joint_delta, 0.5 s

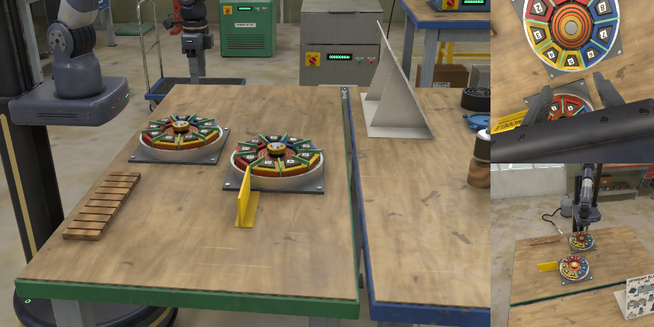R joints 19 29 88 0 62 165, 476 -140 222, 1 -1 -100, 6 100 0, 62. Torso joints 590. Base. Camera 813 -1547 641, -14 89 -43, 99 14 -3

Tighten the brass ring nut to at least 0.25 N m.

done
